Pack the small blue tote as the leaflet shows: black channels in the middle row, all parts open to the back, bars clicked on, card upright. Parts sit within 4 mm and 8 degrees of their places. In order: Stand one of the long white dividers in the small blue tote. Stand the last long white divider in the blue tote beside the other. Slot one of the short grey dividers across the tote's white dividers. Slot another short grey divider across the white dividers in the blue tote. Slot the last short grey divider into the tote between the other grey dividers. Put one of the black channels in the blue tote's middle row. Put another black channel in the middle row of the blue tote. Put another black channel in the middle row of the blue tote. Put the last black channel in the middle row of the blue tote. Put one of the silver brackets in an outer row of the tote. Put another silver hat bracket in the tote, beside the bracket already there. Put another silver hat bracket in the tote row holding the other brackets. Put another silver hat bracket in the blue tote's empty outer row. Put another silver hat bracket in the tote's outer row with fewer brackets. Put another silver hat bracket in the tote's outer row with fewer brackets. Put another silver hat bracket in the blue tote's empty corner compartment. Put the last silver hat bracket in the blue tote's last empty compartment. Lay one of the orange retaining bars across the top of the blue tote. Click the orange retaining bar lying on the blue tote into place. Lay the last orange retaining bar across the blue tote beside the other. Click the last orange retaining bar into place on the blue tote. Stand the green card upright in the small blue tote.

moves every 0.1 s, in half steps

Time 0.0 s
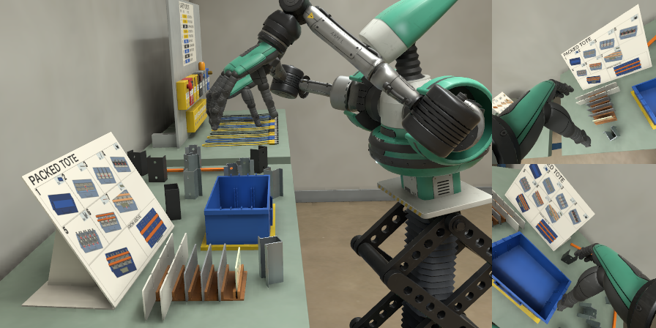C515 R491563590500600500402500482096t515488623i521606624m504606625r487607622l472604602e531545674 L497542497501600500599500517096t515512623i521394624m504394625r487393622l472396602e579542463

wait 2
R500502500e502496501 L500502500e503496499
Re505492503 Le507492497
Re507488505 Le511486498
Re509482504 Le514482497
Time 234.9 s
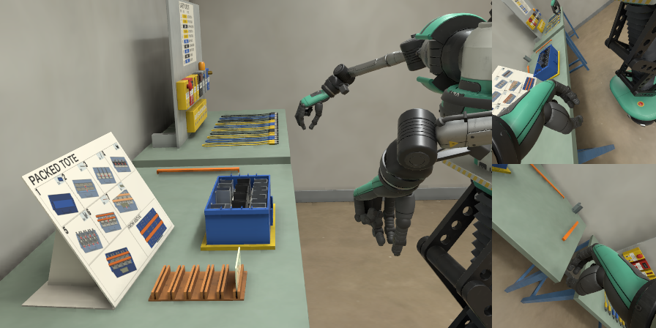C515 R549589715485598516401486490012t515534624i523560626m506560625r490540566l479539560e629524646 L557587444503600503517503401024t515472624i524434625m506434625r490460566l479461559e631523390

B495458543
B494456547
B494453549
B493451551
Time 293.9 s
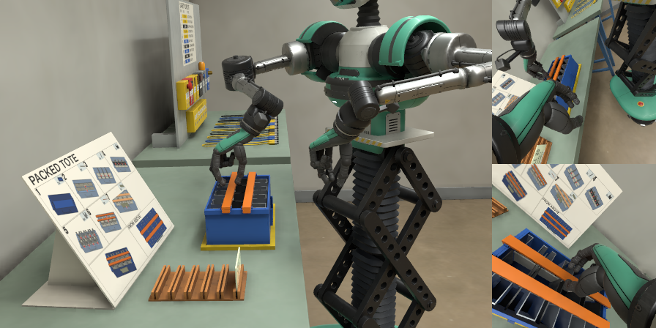C515 R486597573500600500400500502021t515529625i524565625m506564626r490540566l479539559e492535656 L547587534501600504553503415024t515472624i524434625m506434625r490460566l479461559e638523514

R498510499503500499500t500505500i500495500m500494500
R500508500t500504500i500495500m500494500
R500508500t500505500i500494500m500494500
R500508500t499505500i500494500m500494500
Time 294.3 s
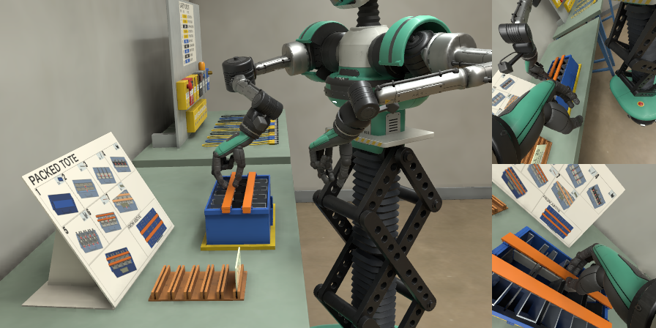C515 R486599573500600500400500502009t516534625i524559626m506558626r490540566l479539559e493536655 L547587534501600504553503415024t515472624i524434625m506434625r490460566l479461559e638523514

R500510500t499505500i500494500m500494500
R502512501t500506500i500494500m500499500
R502518501t500507500i500494500m500500499
R502524501t500509499
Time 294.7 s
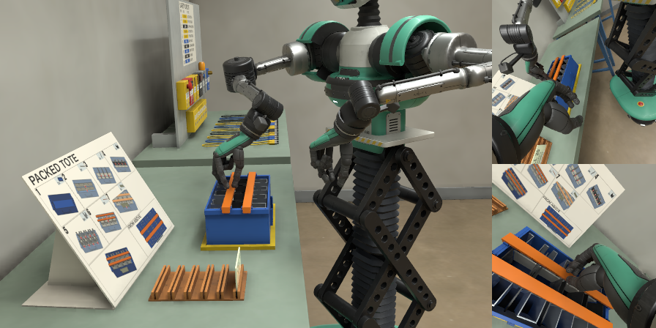C515 R486599573500600500400500502005t515536626i524554627m506557626r490540566l479539559e493536655 L548587535501600504553503415024t515472624i524434625m506434625r490460566l479461559e638523514

R499528502t501519493i498490496m500488495r500500499l500500499
R499530502t504534484i495483492m499481491r500500497l500500497
Rt506544474i494477488m498475487
Rr500500497l501501497
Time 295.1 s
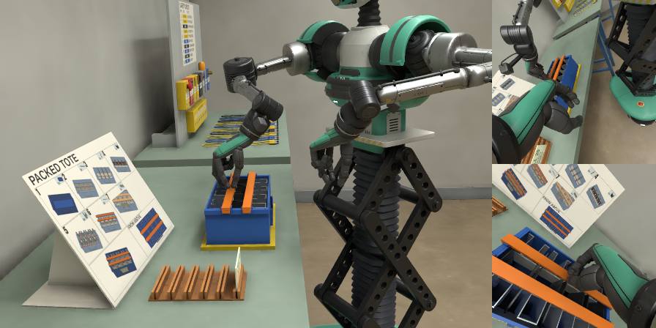C515 R485599573499600499400499502003t515536626i520552625m506555626r490540563l479539557e493536655 L548587535501600504553503415024t515472624i524434625m506434625r490460566l479461559e638523514

Ri499479489r500500497l501501498
Rl501501498
Rr500500497l500500498
hold
R506518502503500499500t505541478i496483491m498481489l500500499
R507504500503502499500t502522490i499497497m499494495r500500502l500500502
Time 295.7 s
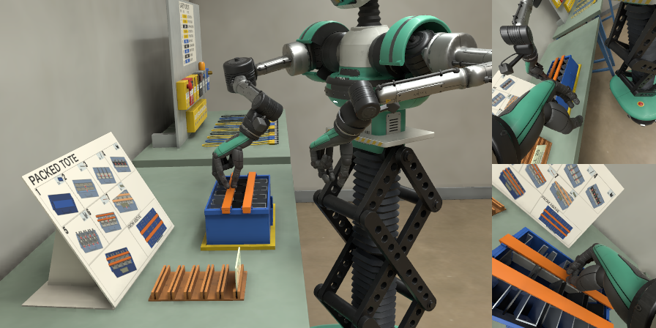C515 R485599573499600500400499504003t516536626i523551626m507555626r491540559l479540554e493536655 L548587535501600504553503415024t515472624i524434625m506434625r490460566l479461559e638523514

R507496500501502498500t500497498i501512500m500510499l500499504
Rt499487499i500517500m500515499r500500506l500499503
Rt499484500i500517500m500515500
R502498501t499488500i500510500m500509500l500500502
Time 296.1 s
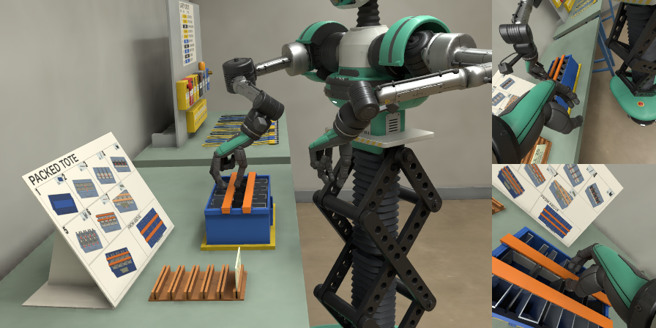C515 R486599573500600500400500505026t515527624i524567625m507568625r491540564l479539557e493537655 L547587534501600504553503415024t515472624i524434625m506434625r490460566l479461559e638523514

Rt500496500i500503500m500502500
hold
R500504500l500500501
R500510500
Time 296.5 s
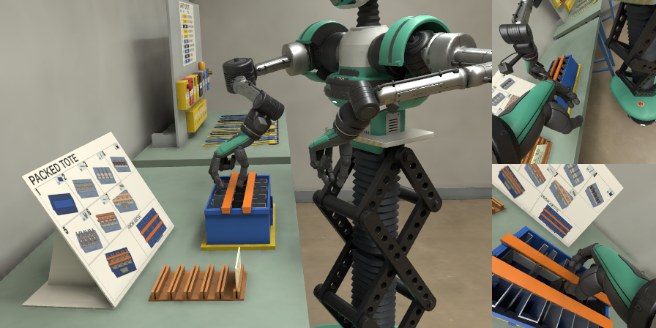C515 R486599573500600500400500504033t515523624i524570625m507571625r491540565l478539559e493537655 L547587534501600504553503415024t515472624i524434625m506434625r490460566l479461559e638523514

R502514501e502500497
R500514500
R500510500
hold
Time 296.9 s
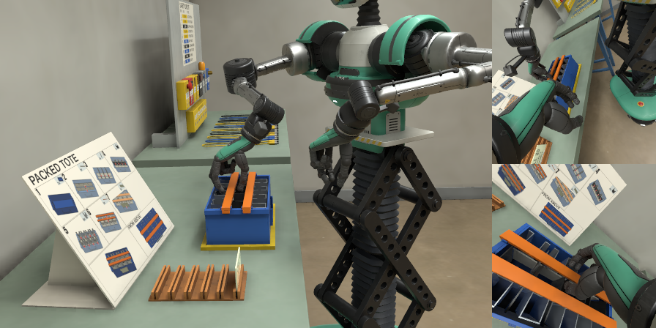C515 R486602573500600500400500504033t515523624i524570625m507570625r491540565l478539559e493537654 L547587534501600504553503415024t515472624i524434625m506434625r490460566l479461559e638523514

R500502500
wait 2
Rt500505500i500495500m500496500
R500500500
Ri500495500m500495500
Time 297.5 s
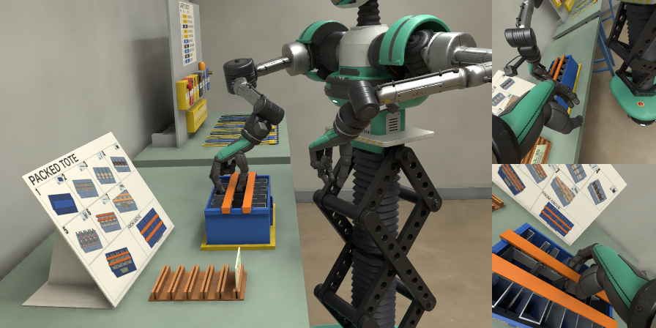C515 R486602573500600500400500504026t515526624i524567625m507568625r491540565l478539559e493537654 L547587534501600504553503415024t515472624i524434625m506434625r490460566l479461559e638523514

Rt500504500i500495500m500495500
Rt500504500i500495500m500495500
Rt500504500i500495500m500495500
Rt500499500i500499500m500495500
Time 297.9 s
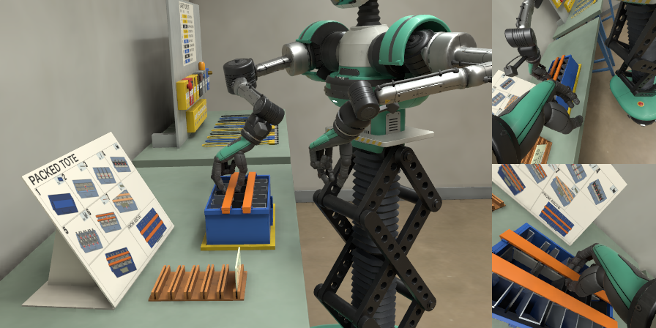C515 R486602573500600500400500504018t515530625i524562626m507562626r491540565l478539559e493537654 L547587534501600504553503415024t515472624i524434625m506434625r490460566l479461559e638523514

Rt500503499i499498499m500499499
Rt501509497i499495498m499497498r499500499l501500499
R502498501t501516496i499492498m499495497r500500497l501500497
R502496501t501516495m499494497
R500494500i499492498m500493498r500500497
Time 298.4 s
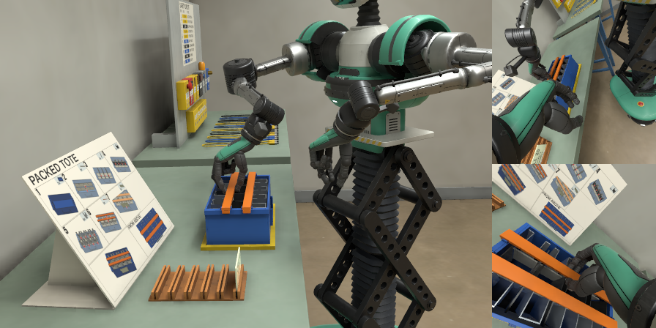C515 R486602573500600500400500504015t515531624i524562626m506562625r490540563l479539557e493537654 L547587534502600504553503415024t515472624i524434625m506434625r490460566l479461559e638523514

R499494502t501514496i498491497m500493497r500500497l501501498
Rl501501498
R500494500r500500497l500500498
Rr500500497l500500498
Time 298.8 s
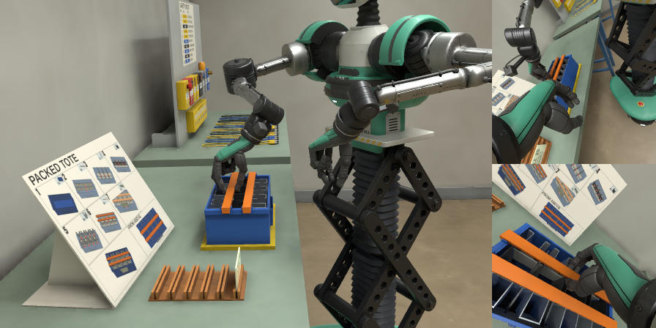C515 R486602573500600500400500504015t515531624i524561626m506561625r491540560l479540554e493537655 L547587534502600504553503415024t515472624i524434625m506434625r490460566l479461559e638523514

hold
Rr499501498l500501498
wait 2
R502496501t500508498i500496499m500497499
R502498501t501500500i500499500m500499500r501499501l500500501
Rt500499500i500501500m500501500
Rt500498500i500502500m500502500
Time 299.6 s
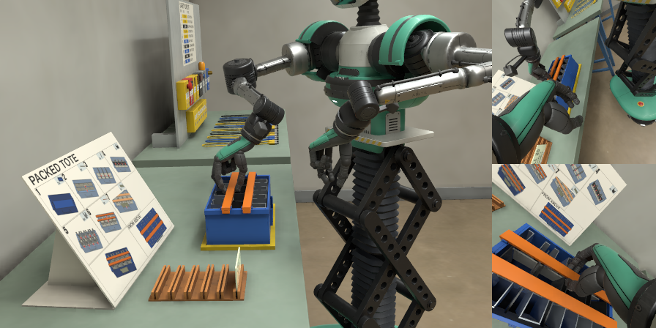C515 R486602573500600500400500505018t515529625i524562626m506562626r491540558l478541553e493537654 L547587534502600504553503415024t515472624i524434625m506434625r490460566l479461559e638523514

Rt500498500i500502500m500502500
R500496500t500497500i500503500m500503500
R499480502t500496500i500506500m500505500r500500502l500500502
R499462502l500500503
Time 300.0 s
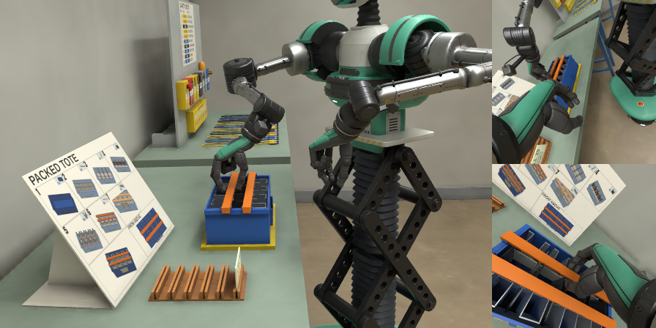C515 R486600573500600500400500504025t515526624i524566626m506566625r491540559l478541553e493537655 L547587534501600504553503415024t515472624i524434625m506434625r490460566l479461559e638523514

R500454500r499501504l501498505
R502460501r499500504
R500476500m500501500r500500502
R500492500r500500502l500500502
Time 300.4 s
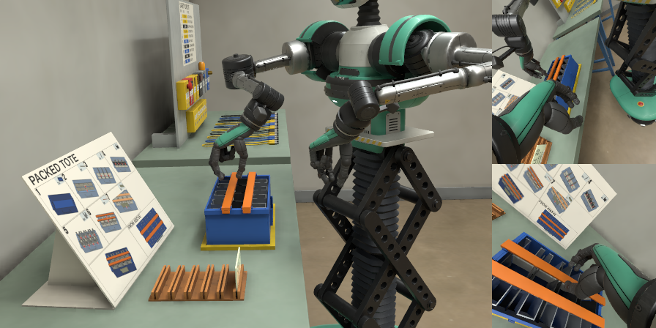C515 R486592573499600500400499505030t515525624i524570626m506569625r490540563l479539558e492534655 L547587534501600504553503415024t515472624i524434625m506434625r490460566l479461559e638523514

Rr500500502
hold
Rr500500502
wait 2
R491494516500502500500t500502500i500497500m500499500 L480500484500490500500
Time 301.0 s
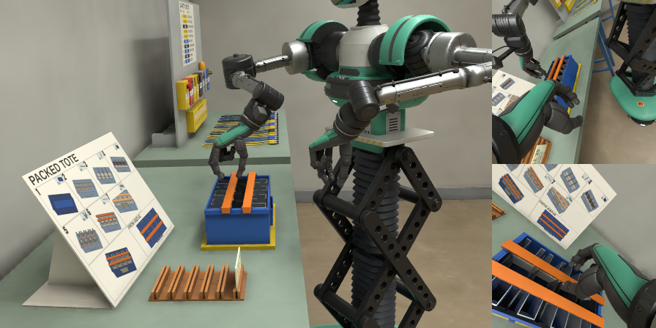C515 R486592573500600500400500504030t515525624i524570626m506570626r490540566l479539559e492534655 L547587534501600504553503415024t515472624i524434625m506434625r490460566l479461559e638523514

R484488535t500507499i499494499m500496499r500501499l500500499e486488534 L454502464500478500500
R469486559500502500500t500502500i500497500m500499500r500501500l501500500e479484559 L428504446497464501500
R459488578501504498500t500507499i499496499m500496499r500500499l500500499e479484577 L415506437497458501500
R451490593t500498500i500501500m500499500r500500501l500500501e481488591 L406504431497454501500
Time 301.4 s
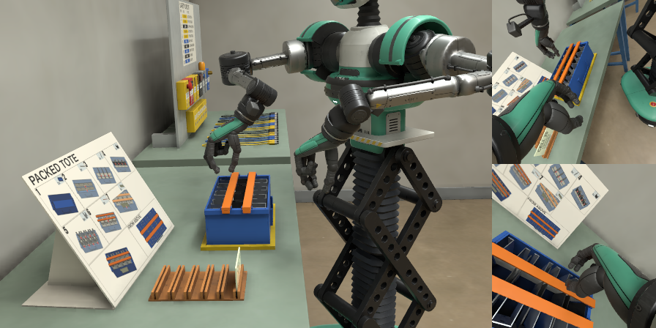C515 R481590584500600500400500506022t515529624i524565626m506567625r490540566l479539559e489531665 L535588525501600504569502428024t515472624i524434625m506434625r490460566l479461559e631529512

R451490597500504500500e487488597 L404504427497452501500
R451490597500504500500e493488602 L404506427496452502500
R451488597500504500500e501488598 L404506427496452502500
R452490595501504498500e507488599 L404506427496452499500
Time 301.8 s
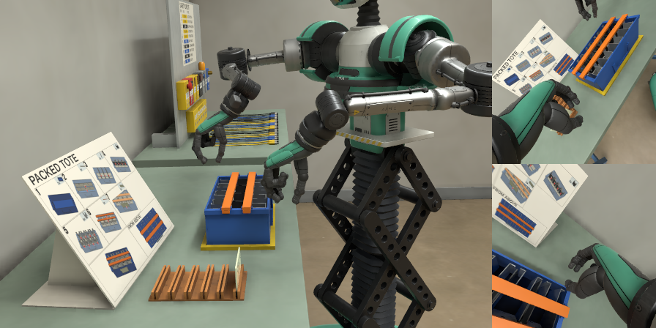C515 R471588603500600500400500509024t515527624i523566625m506566625r490540566l479539560e487529686 L516590510500600503588501453024t515472624i523434625m506434625r490460566l479461559e618537511

R451492597503504499500e513488594 L404506427496452499500
R451492597500504500500e520488591 L404508427496452499500
R451490597500504500500 L409516431494454501500
R453490594500504500500 L431546445496466502500
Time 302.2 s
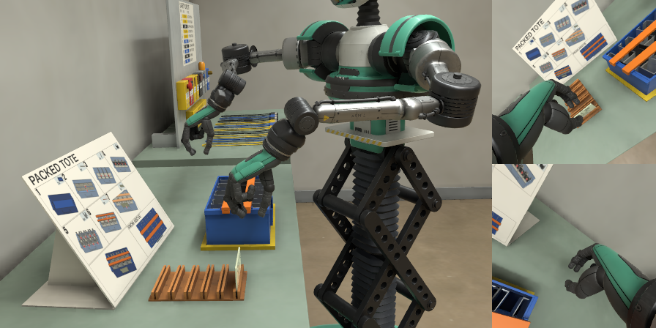C515 R461587622500600500401500511024t515527624i523566625m506566625r490540566l479539560e491527705 L497592496501600501599499484024t515472624i523434625m506434625r490460566l479461559e601541512

R456488586500504500500 L456572465496478502500
R465492568500504500500 L481574482497488501500
R477494547 L493554493
R487496525 L499528497
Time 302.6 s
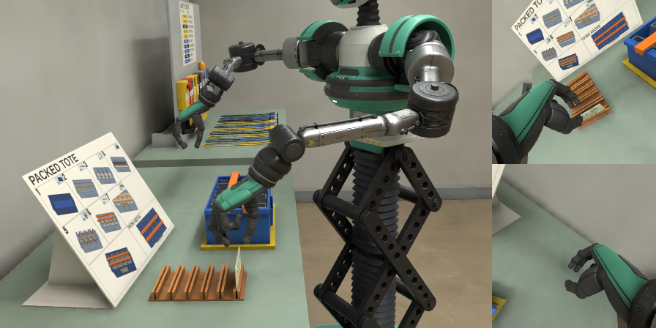C515 R454585636500600500401500514024t515527624i523566625m506566625r490540566l479539560e496526717 L491604491501600500600499495024t515472624i523434625m506434625r490460566l479461559e593546515

R496498509
hold
hold
hold
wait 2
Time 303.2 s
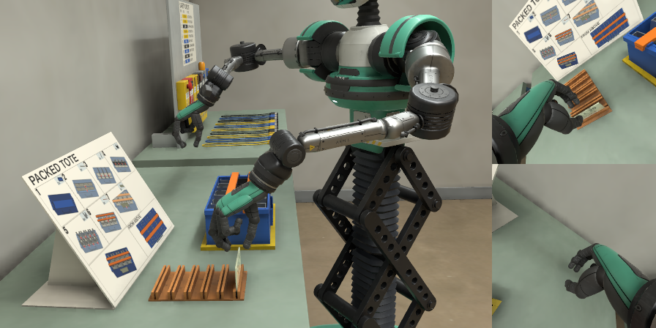C515 R453585637500600500401500514024t515527624i523566625m506566625r490540566l479539560e497526717 L491606491500600500600500494024t515472624i523434625m506434625r490460566l479461559e593547515

L501514498t500495500i500505500m500505500
L501530496500502500500
L499542497i500505500m500505500
L500538500t500496500i500506500m500505500
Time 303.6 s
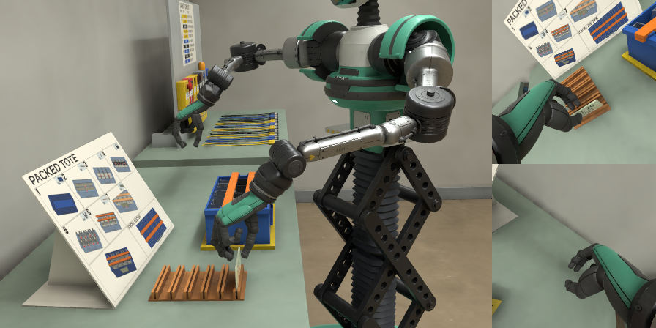C515 R453585637500600500401500514024t515527624i523566625m506566625r490540566l479539560e497526717 L491612491500600500600500493014t515468624i524439626m506439625r490460566l479461559e592549516

L502526501t500496500i500505500m500505500
Li500506500m500505500
L500500500t500496500i500506500m500505500
Lt500496500i500506500m500505500
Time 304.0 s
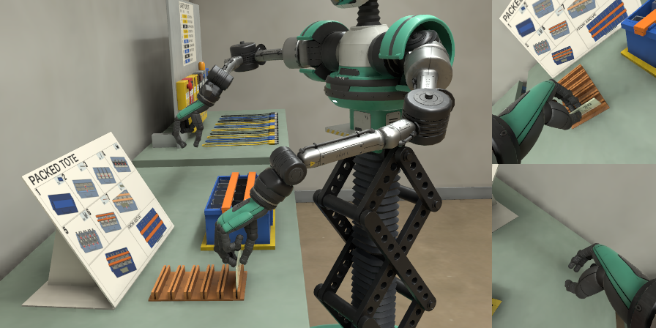C515 R453585637500600500401500514024t515527624i523566625m506566625r490540566l479539560e497526717 L491614491500600500600500494003t515463624i524446626m506445625r490460566l479461559e591550517

Lt500496500m500505500
Lt500499500m500501500
Lt501484494i498509496m500506496r500500499l500499499
Lt503470485i496516492m499513491r500500497l500500498
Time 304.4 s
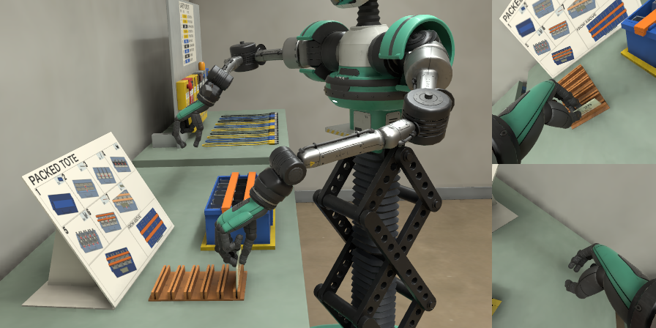C515 R453585637500600500401500514024t515527624i523566625m506566625r490540566l479539560e497526717 L491614491500600500600500494000t515462624i524448626m506448625r490460565l479461559e591550517

Lt505461477i494520489m498517488l501500497
L500496500m498516490r500500497l501500497
L502480501i490519490m498517490r500500497
L500460500i492521489l500500498
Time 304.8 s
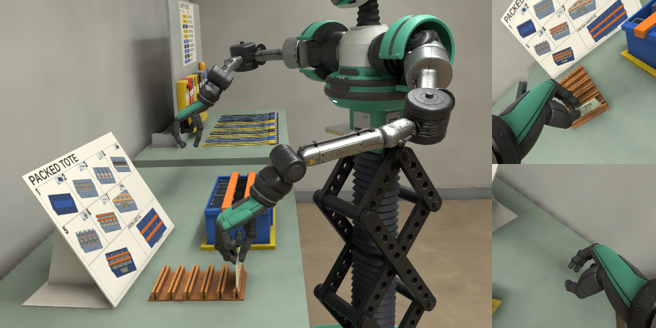C515 R453585637500600500401500514024t515527624i523566625m506566625r490540566l479539560e497526717 L491612491500600500600500494000t516460624i525449625m506448624r491460562l479461555e592550517

L500442500r499500497l500500498
L500434500e510470485
L500440500r500500497l500499498
L500452500
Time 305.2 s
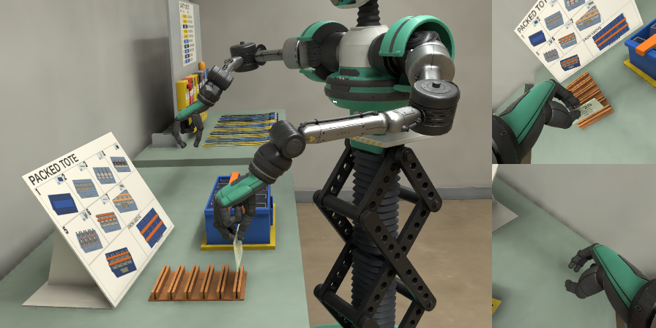C515 R453585637500600500401500514024t515527624i523566625m506566625r490540566l479539560e497526717 L491600491500600500600500494000t515460623i525449625m506448625r490460559l479460553e594545514

L499474502
Lt506463479r500499498l500499499
hold
hold
Lr499499499l500499499
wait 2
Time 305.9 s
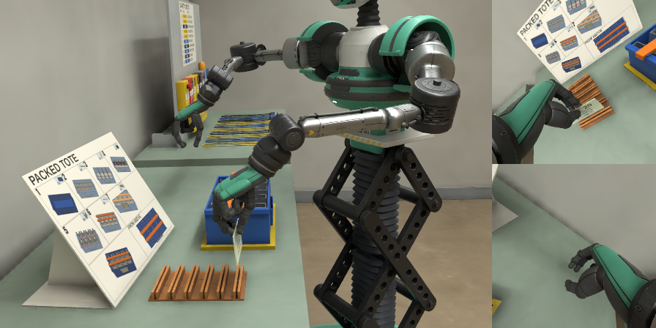C515 R453585637500600500401500514024t515527624i523566625m506566625r490540566l479539560e497526717 L491598491500600500600500494000t515460623i525449625m506448625r490458556l478458551e594544514

L502478501r500498499
L502454501
L502424511
L507416529499500502500
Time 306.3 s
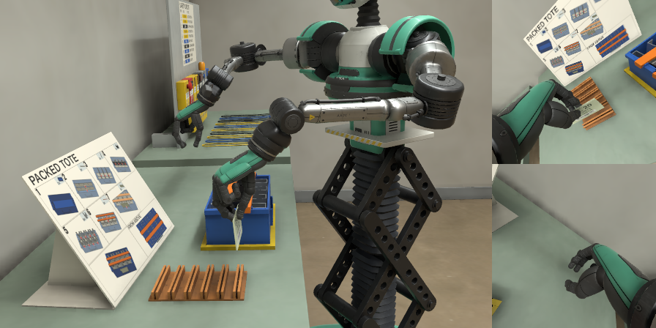C515 R453585637500600500401500514024t515527624i523566625m506566625r490540566l479539560e497526717 L491588492500600500600500494000t515460623i525449625m506448625r490457555l478458551e595541513

L514430561499500504500
L522462588499500504500
L524486606499500504500
L526496610498498506500
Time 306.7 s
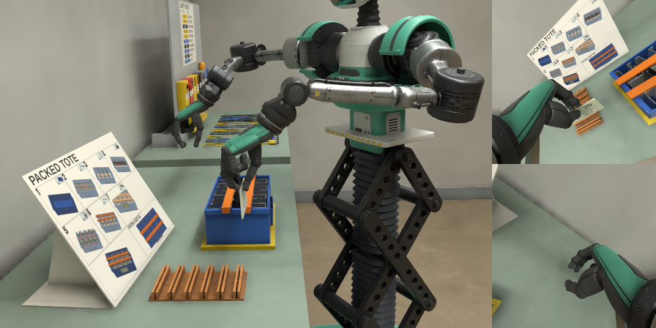C515 R453585637500600500401500514024t515527624i523566625m506566625r490540566l479539560e497526717 L495580510497600498600503494000t515460623i525449625m506448625r490457555l478458551e604538511

L525500612498498506500
L525500612499500504500e528492498
L525498612499500504500
L526498610498500506500
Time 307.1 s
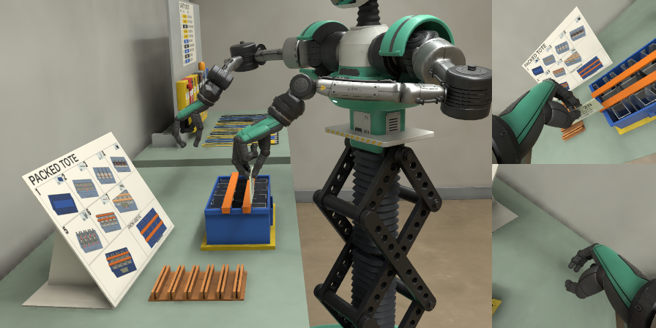C515 R453585637500600500401500514024t515527624i523566625m506566625r490540566l479539560e497526717 L501580532492600496600507495000t515460623i525449625m506448625r490457555l478458551e610537510

L526500610498500506500
L526500610499498504500
L526500610499498504500t507463478i493522488
L525500612499500504500
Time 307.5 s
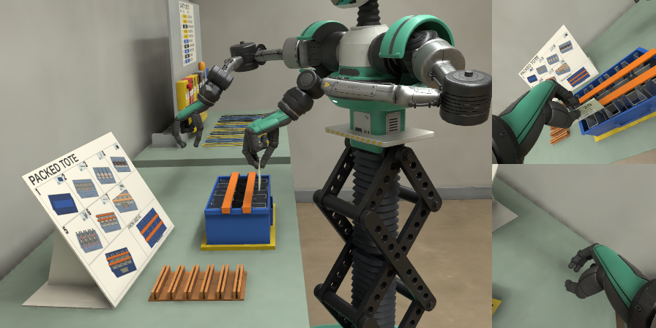C515 R453585637500600500401500514024t515527624i523566625m506566625r490540566l479539560e497526717 L506580554488599495599511496000t515460623i524449625m506448625r490457555l478458551e609540511

L524500606498500506500
L523502598498500506500
L517508575
L511514548e476516507
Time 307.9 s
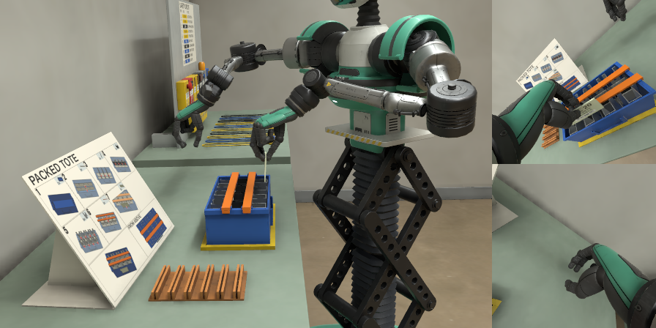C515 R453585637500600500401500514024t515527624i523566625m506566625r490540566l479539560e497526717 L510581571485599494599515496000t515460623i524448625m506448625r490457555l478458551e603546513

L504512522
L503504507500500500500
hold
hold
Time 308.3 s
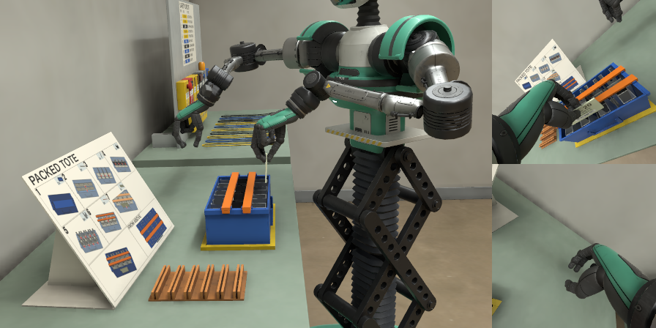C515 R453585637500600500401500514024t515527624i523566625m506566625r490540566l479539560e497526717 L510582573485599494599515496000t515460623i524448625m506448625r490457555l478458551e602547514

hold
B497502500
B491506499
B484509499
B485509500
